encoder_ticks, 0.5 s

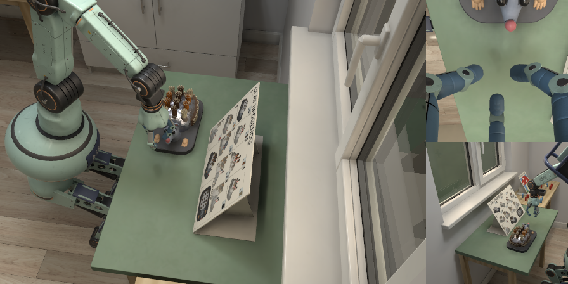R joints 21 -8 122 6 54 8, 320 -114 139, 1 1 -100, 84 -54 0, 35, tips 0 -26 146, 22 12 146, -22 13 146. Torso joints 85. Base. Camera 587 -961 1210, -6 62 -78, 99 13 2
2292,1955,3437,2121,2662,2141,35,0,-26,146,22,12,146,-22,13,146,85,0,0,2048

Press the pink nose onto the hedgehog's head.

2447,1943,3425,2150,2706,1977,80,0,-51,147,45,26,146,-45,25,146,85,0,0,2048
